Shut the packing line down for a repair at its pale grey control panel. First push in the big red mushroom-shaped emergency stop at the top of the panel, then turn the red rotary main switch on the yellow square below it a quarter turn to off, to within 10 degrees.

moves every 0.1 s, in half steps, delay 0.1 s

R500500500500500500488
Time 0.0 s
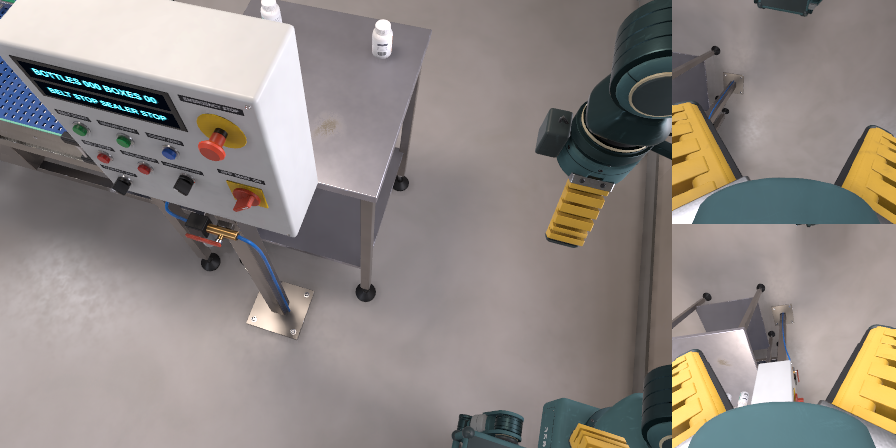C563 R551618320500600500469500405087e625602292 L533604239501600500470500405087e565599174

R489502490504498500500
R474504476514496498476
R452508462524494497500
R435512456532494498464
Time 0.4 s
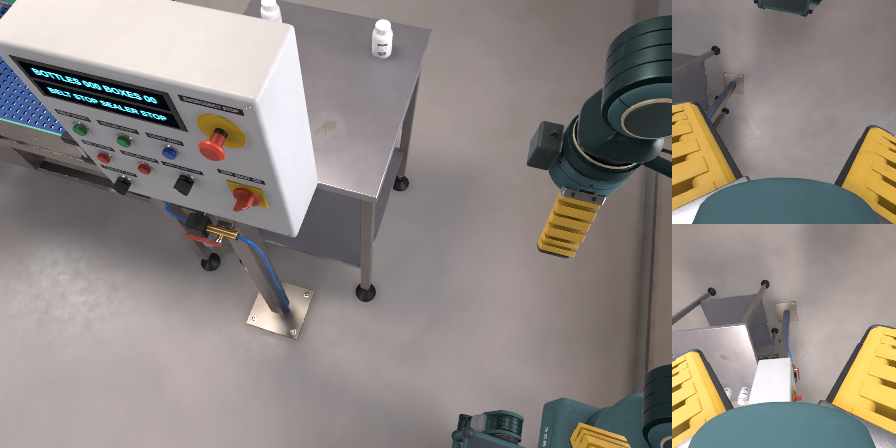C563 R548619316501600507471507405083e624602292 L533604239501600500470500405087e565599174

R422516456535492498500
R415518463538492497486
R409522471538490497500
R404526480539490498485
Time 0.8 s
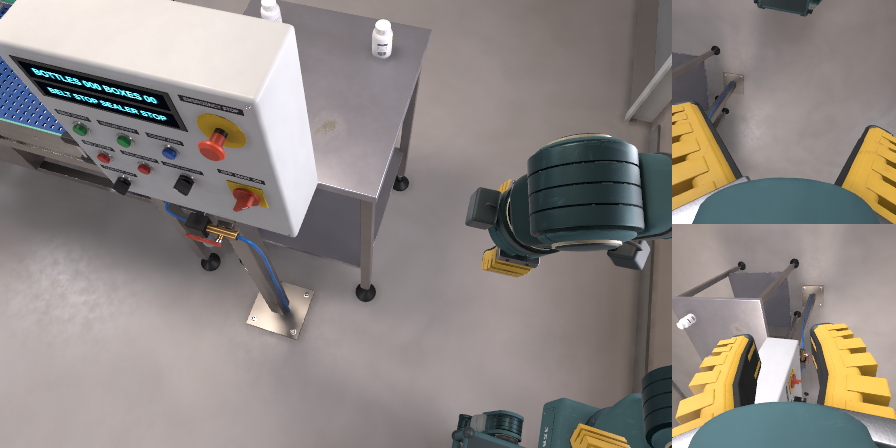C563 R531622308502594533477532408041e613602295 L533604239500600500470500405087e565599174

R406526490539490498500
R407526497539490498486
R406524504539490498500
R405524510539490498490
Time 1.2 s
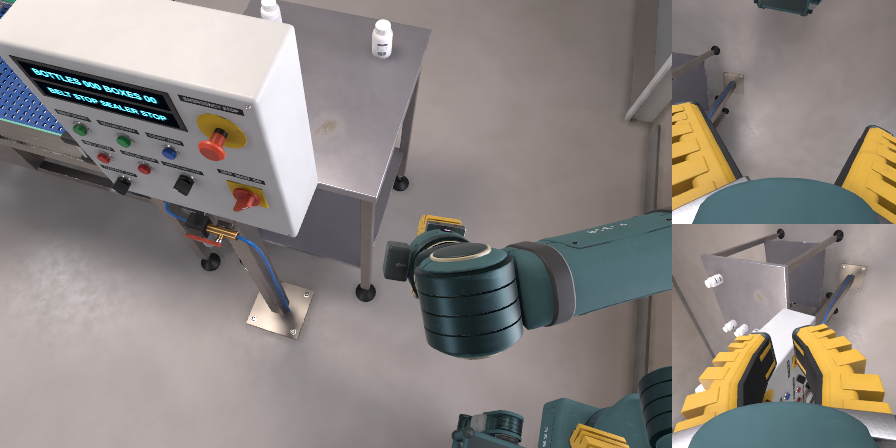C563 R511627305500581558484557420016e594604297 L533604239500600500470500405087e565599174

R407526515539490498500
R407526520539490498495
R409524523539492498500
R408526527539490498500
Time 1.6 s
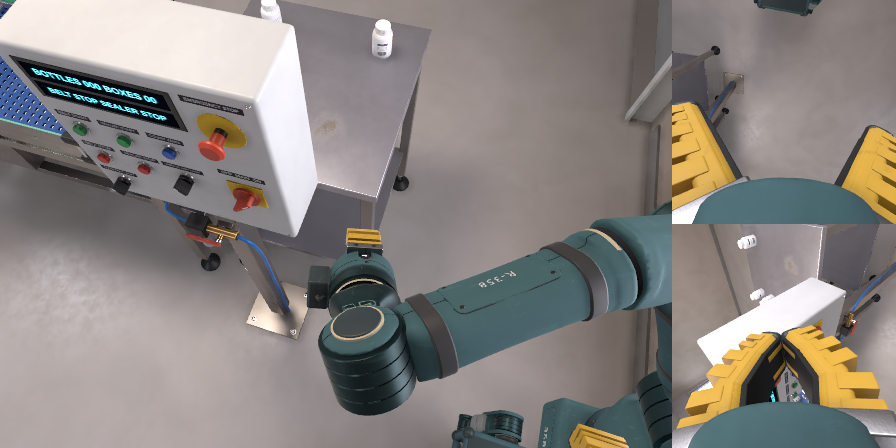C563 R491633308497562579490578438000e575610296 L533604239500600500470500405087e565599174

R409526532539490498500
R409526537539490498500
R413526539539490498500
R414526541540490496500e434552493
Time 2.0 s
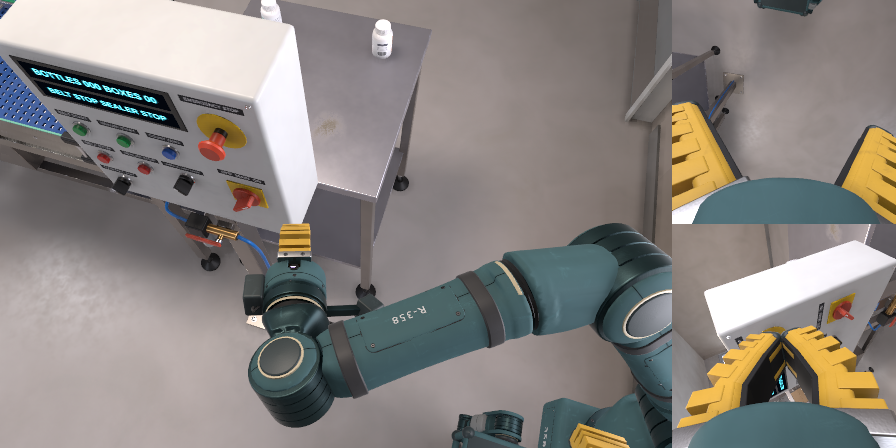C563 R471638314492538592495592462000e559618292 L533604239501600500470500405087e565599174

R415528548540490496500
R418528555539490498500
R426524557539490498500
R432522558538492497500
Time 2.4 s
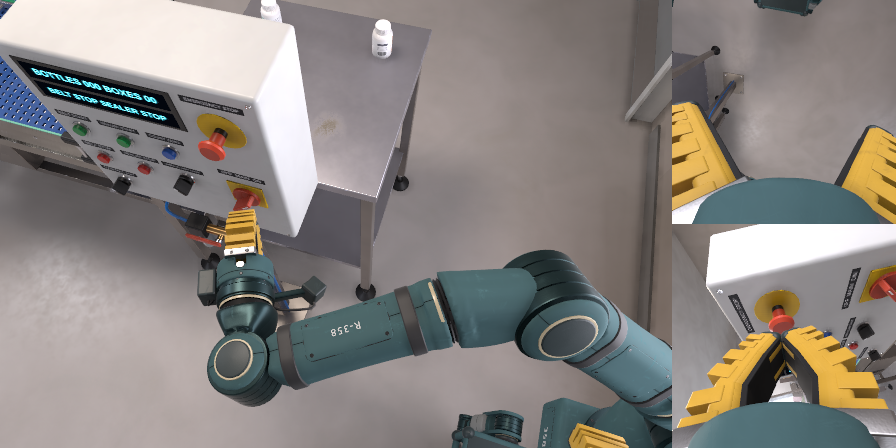C563 R453644323486511598498599489000e545629290 L533604239501600500470500405087e565599174

R446518553531492496500
R461514545524494497500
R480506530514496498500
R495502515506498501500
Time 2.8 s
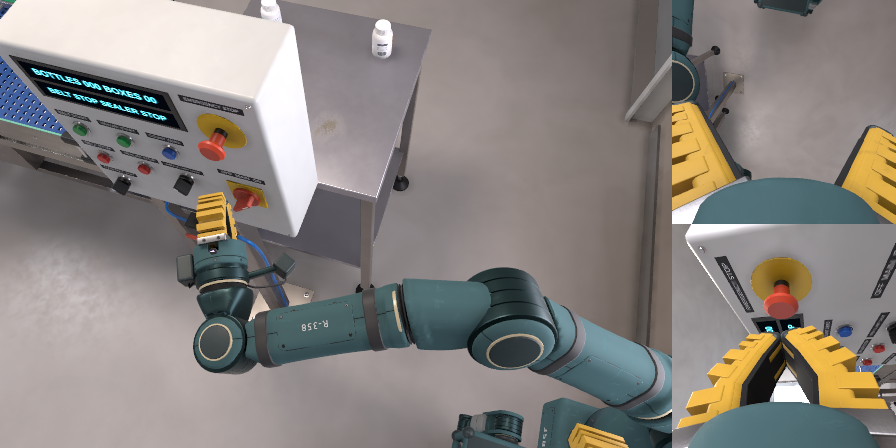C563 R442647333481491598501600509000e536640289 L533604239501600500470500405087e565599174

hold
hold
hold
hold
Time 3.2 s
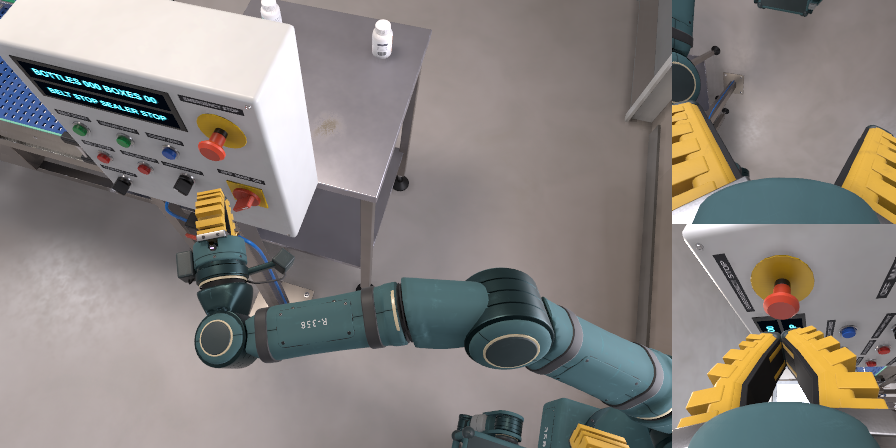C563 R442647334481489598500599511000e536641290 L533604239501600500470500405087e565599174

R494492517
R484486532
R475482548
R474480552
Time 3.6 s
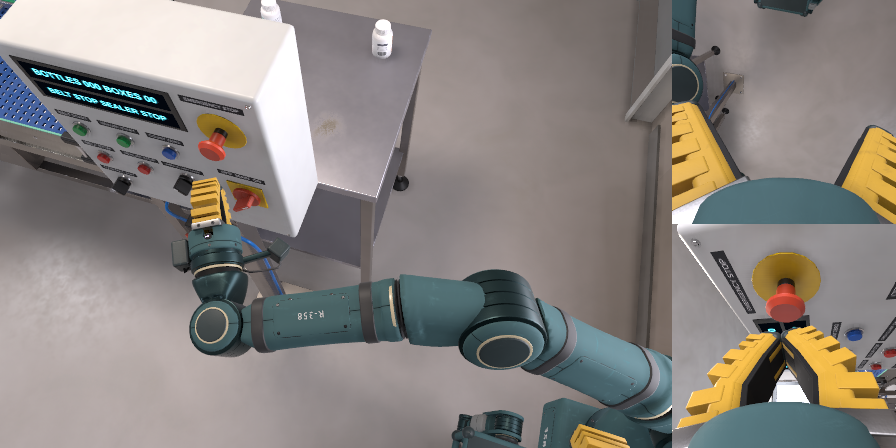C563 R440645338481490598500599511000e534644290 L533604239501600500470500405087e565599174

R482482549
R493490539
R502494532
R505498525
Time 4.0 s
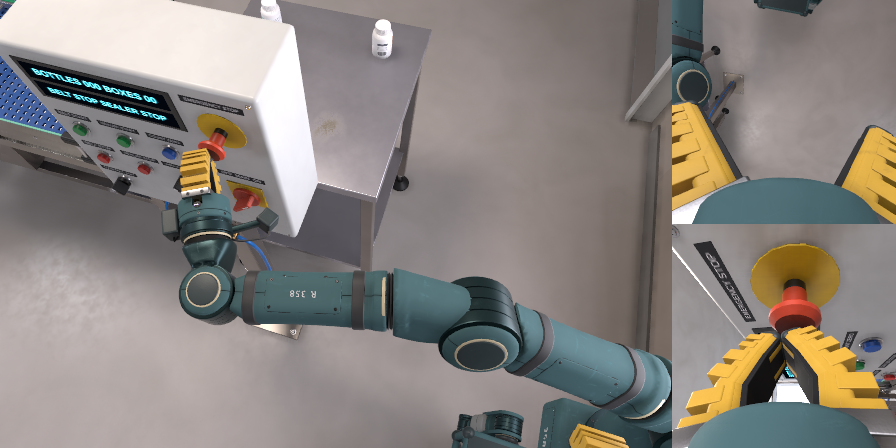C563 R437642348481490598500599511000e530652291 L533604239501600500470500405087e565599174

R507500526
R510500530
R508500529
R506500523
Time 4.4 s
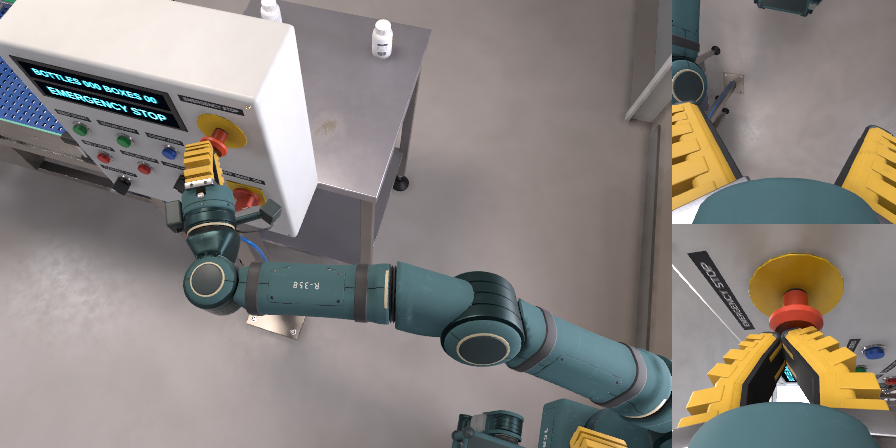C563 R438642350481490598500599510000e531651292 L533604239501600500470501405087e565599174

hold
hold
hold
R505504503502502496500
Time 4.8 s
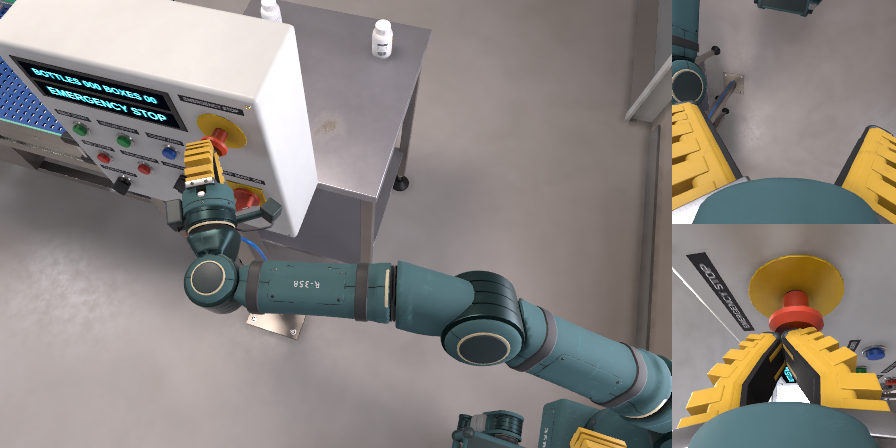C563 R438642351481490598500599510000e531651293 L533604239501600500470501405087e565599174

R504508484502502492514
R501526462500504482500
R498546447499506475528e496502487
R495568448500508469500e490514488
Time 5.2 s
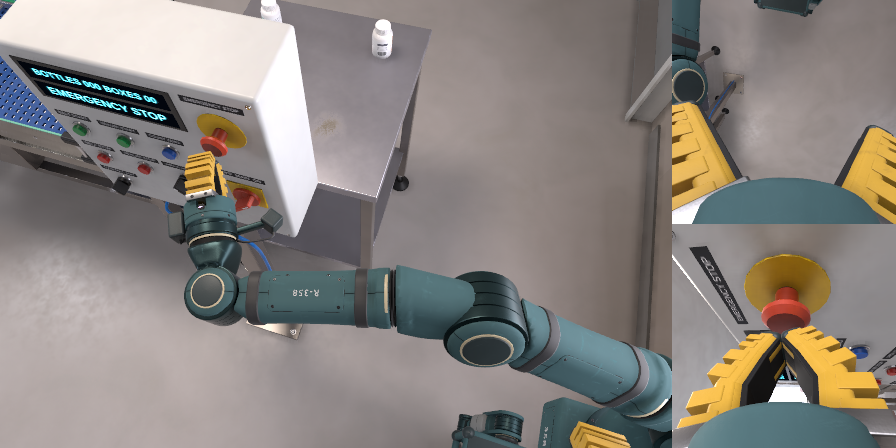C563 R438646346482491598509599510006e532649291 L533604240501600500470500405087e565599174

R497584462499510466521e487524491
R500592478499510463500e484532492
R501594485498508465500
R500594491498508465500
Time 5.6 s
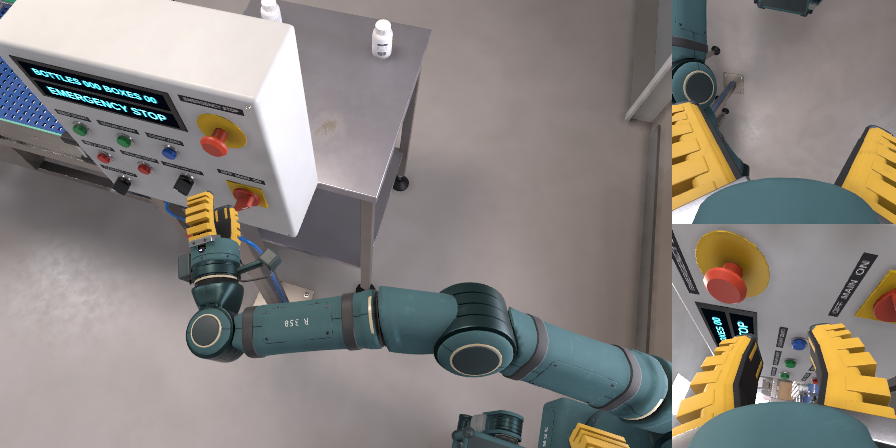C563 R438664338486496599534594509039e529654289 L533604239501600500470500405087e565599174

R501594498498508465500
R503594511498510465500
R505586525499508466500
R508566542499506470500
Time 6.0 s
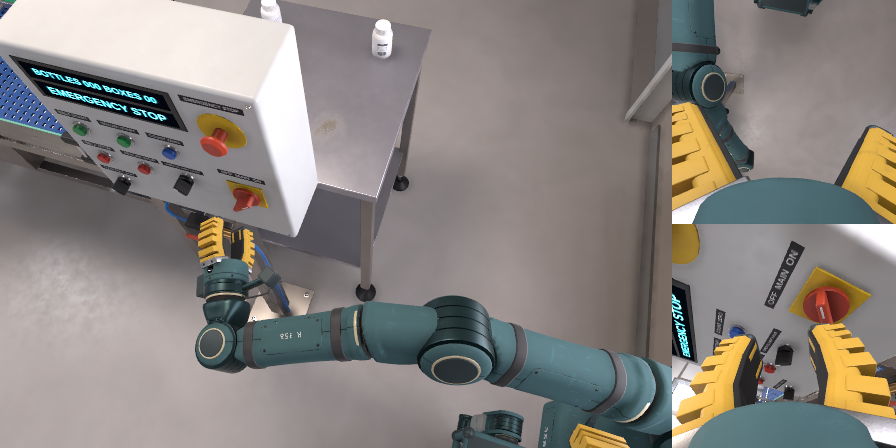C563 R438684339492500600558582505039e525663288 L533604239501600500470500405087e565599174

R509542556498506477500
R508522560
R505508552
R505502539500500500500
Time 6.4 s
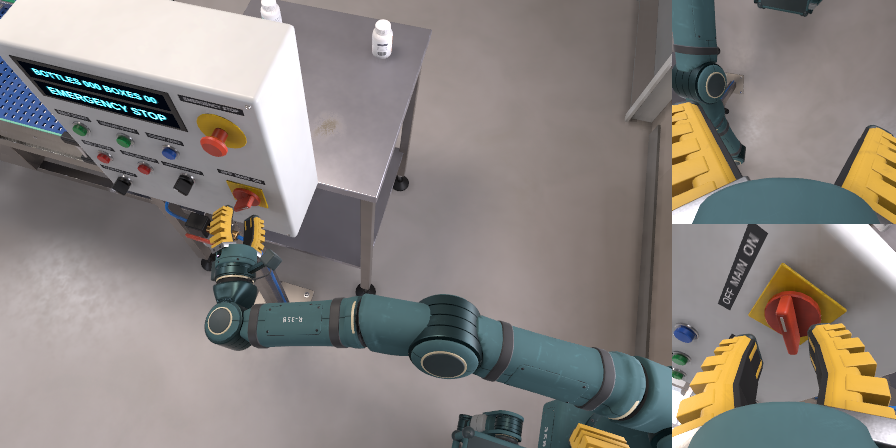C563 R440692351495501600568573502039e524672291 L533604239501600500470500405087e565599174

R505500525
R503500513
hold
hold
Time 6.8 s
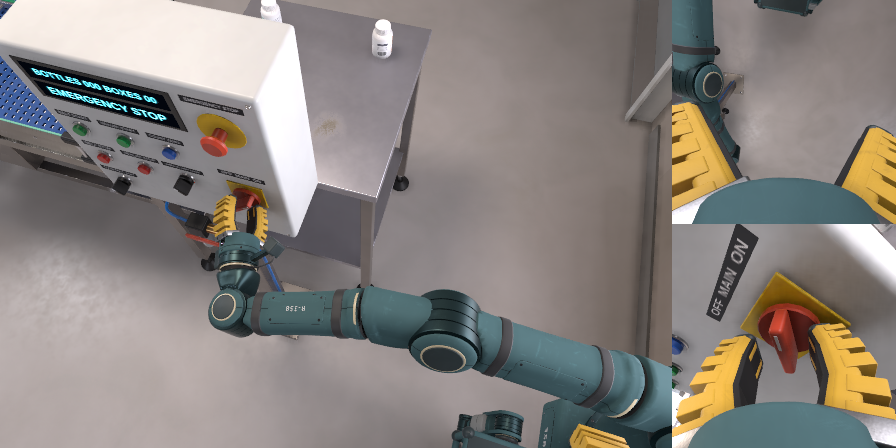C563 R440692355496501600568573502039e524673294 L533604239501600500470500405087e565599174

hold
R500500504500500500461
hold
hold
hold
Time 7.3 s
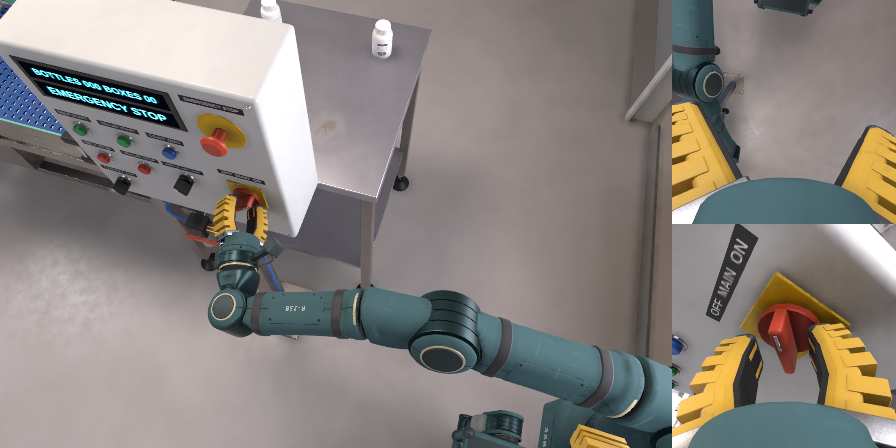C563 R440692355496501600568573502038e524674294 L533604239501600500470500405087e565599174

hold
R498496499
hold
hold
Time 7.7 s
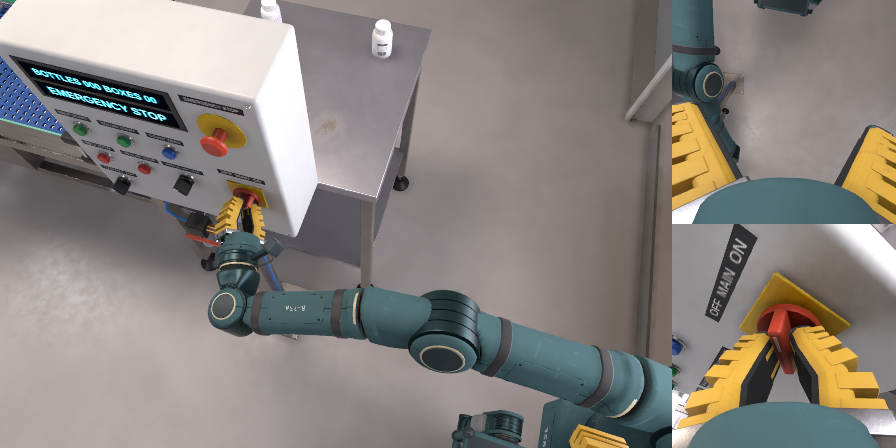C563 R440693355496501600568573502008e524674294 L533604239501600500470500405087e565599174

R499498502501498489500
R499498502502498470500
R499498502505498446500
R499498502504498426500e501500503
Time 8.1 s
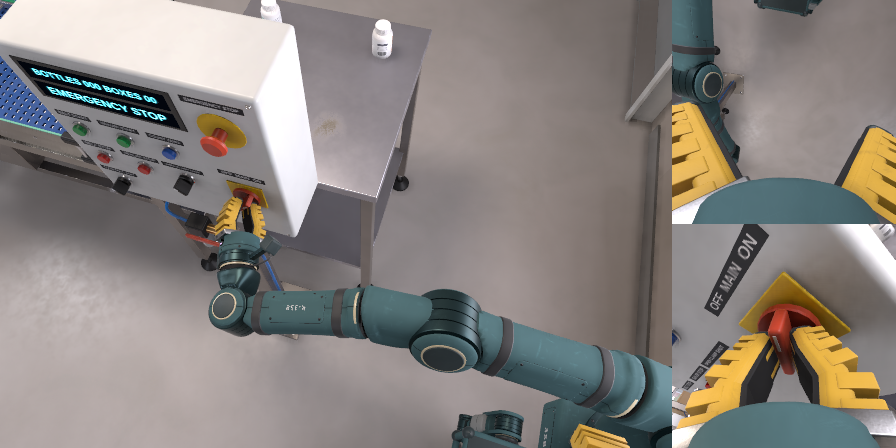C563 R440693355495502600578563503009e524673294 L533604239501600500470500405087e565599174

R499498502506498409500e501500503
R501498503506498400500
R499498502507498394500
R499498502505498393500
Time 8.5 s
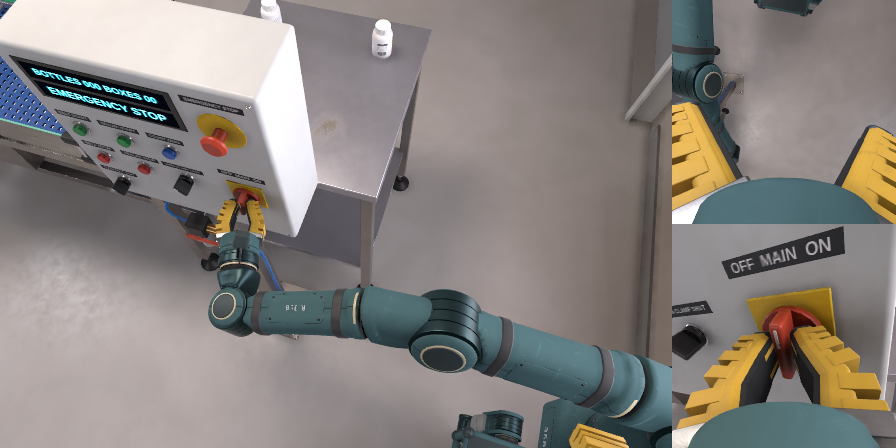C563 R441693355496502600600502504010e524673294 L533604239501600500470500405087e565599174

R499498502506496400500
R499498502504496412500
R499498502503498432500
R499498502501498453500
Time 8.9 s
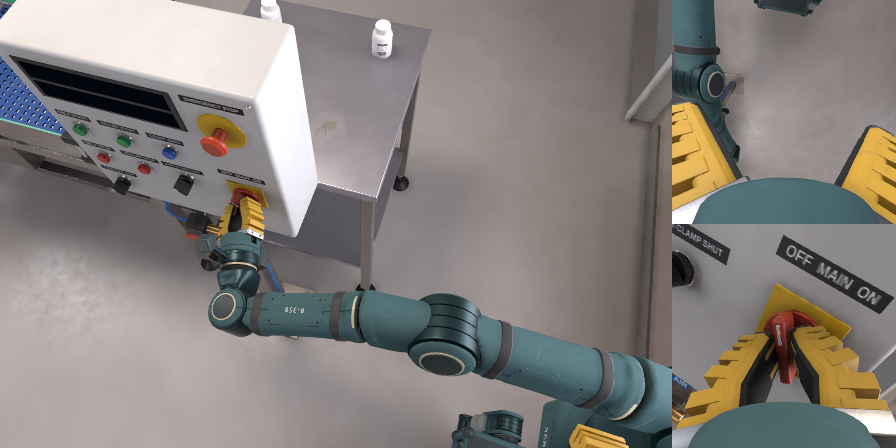C563 R441693355496501600579439504009e524673292 L533604239501600500470500405087e565599174

R499498502501498471500
hold
hold
hold
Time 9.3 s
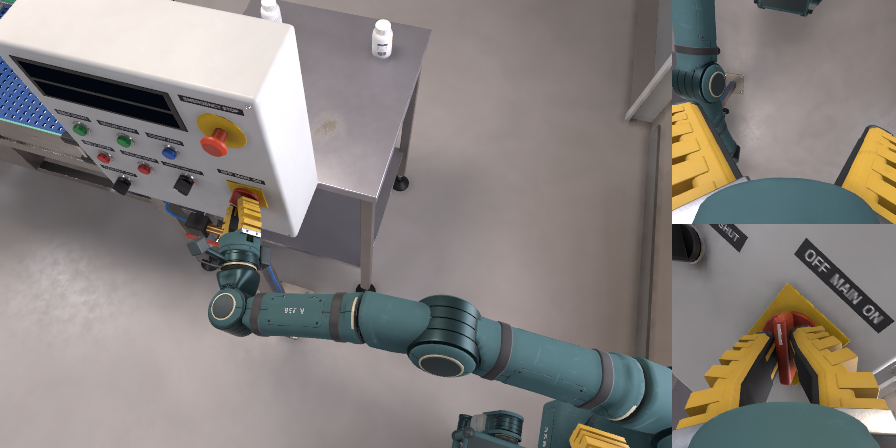C563 R441693355496501600568426503009e524673292 L533604239501600500470500405087e565599174

R499498502501498498520
hold
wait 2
R500500500
hold
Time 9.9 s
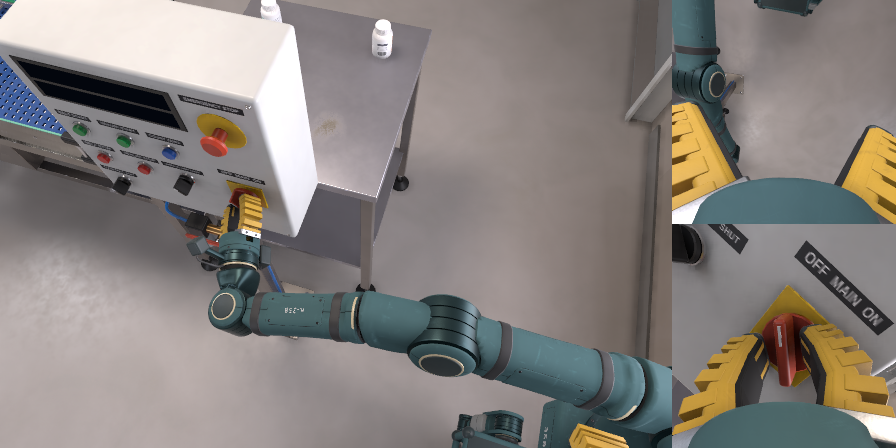C563 R441692355496501600567426504028e524673292 L533604239501600500470500405087e565599174

R500500491500500500520
R498502472e500492496
R498500447500500500524e500482487
R500500421e498472472
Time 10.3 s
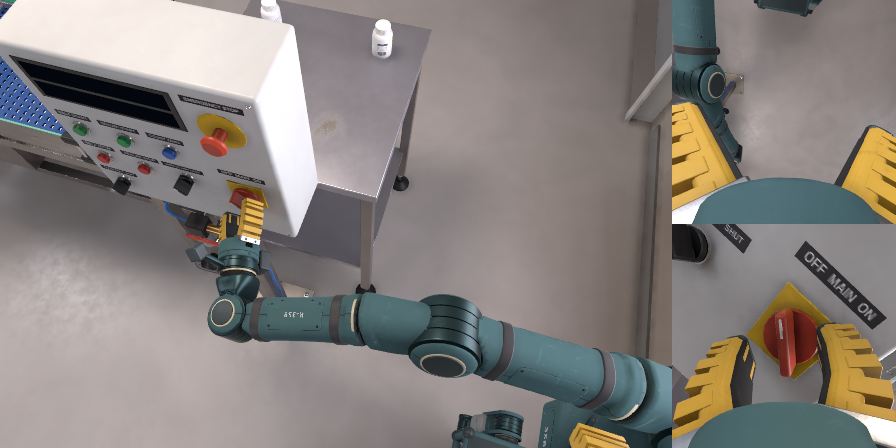C563 R441692351495501600567426504056e524672291 L533604239501600500470500405087e565599174

R502500409500500500521e499470463
R504498408e499472463
R507500425
R507500443
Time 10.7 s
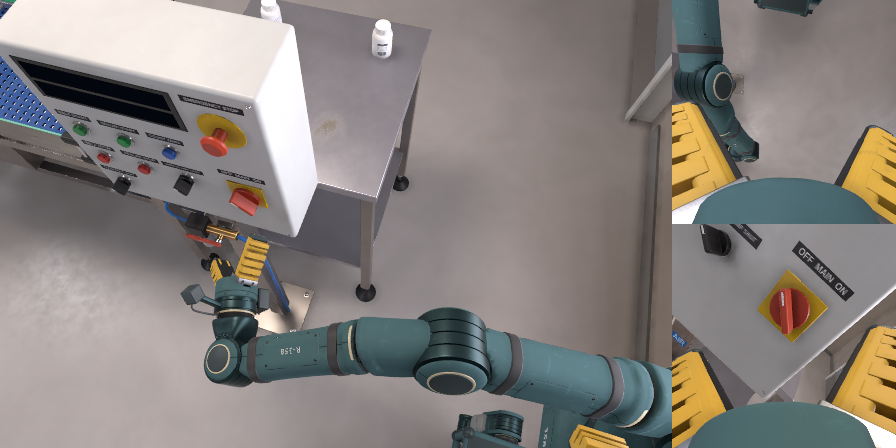C563 R441692333495500600567426504087e524665285 L533604239501600500470500405087e565599174

R504500466
R501500485
hold
hold
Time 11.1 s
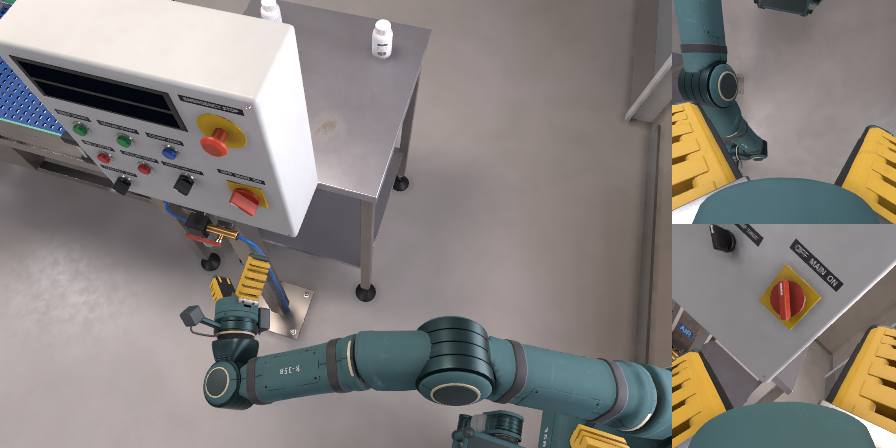C563 R442692326495501600567426504087e524663281 L533604239501600500470500405087e565599174

hold
hold
hold
hold
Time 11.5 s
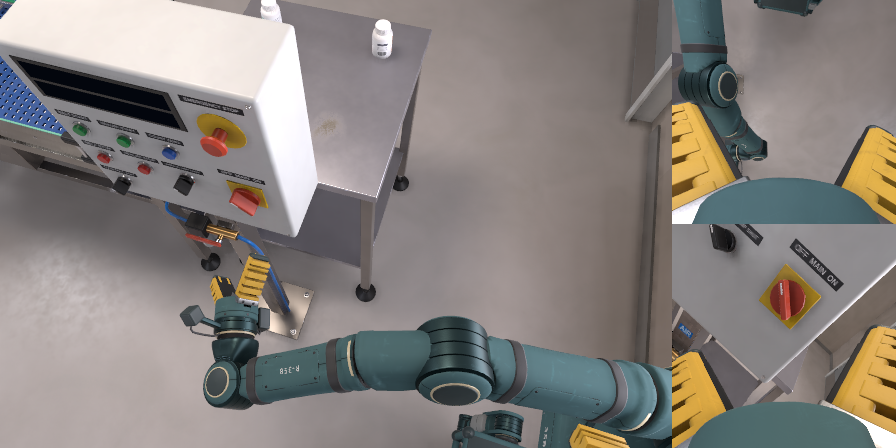C563 R442692326495501600567426504087e524663281 L533604239501600500470500405087e565599174

hold
hold
hold
hold
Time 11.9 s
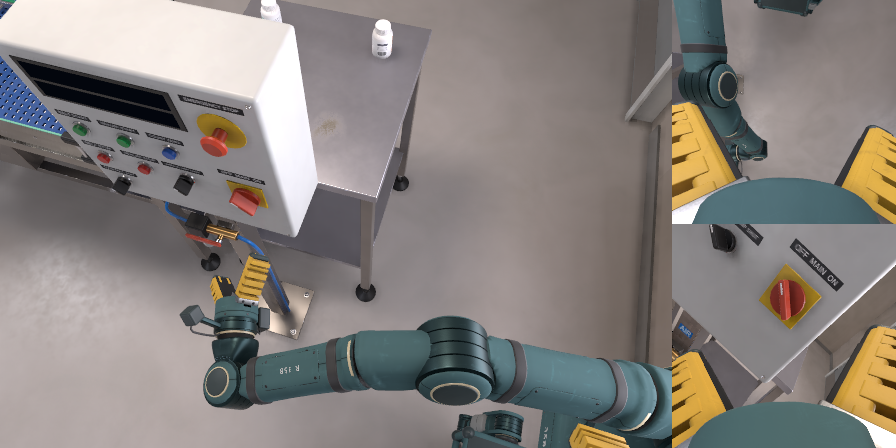C563 R442692326495501600567426504087e524663281 L533604239501600500470500405087e565599174

done
